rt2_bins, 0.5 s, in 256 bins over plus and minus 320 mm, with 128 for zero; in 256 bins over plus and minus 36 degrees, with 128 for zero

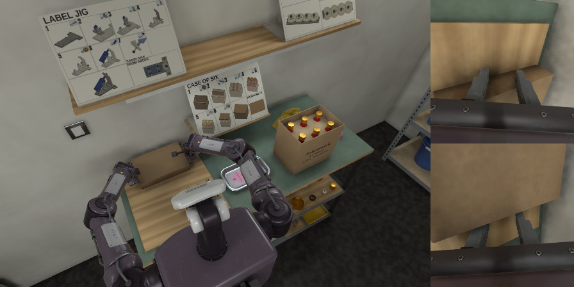R 759 -161 38, 53 3 -85, 85 0 53, 40. L 763 144 37, 53 -9 -85, 85 -1 53, 40. Base. Camera -200 89 1214, 61 -27 -75, -45 -89 -4

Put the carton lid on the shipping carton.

0 128 131 128 128 128 128 163 128 125 128 128 128 128 163 128 128 128
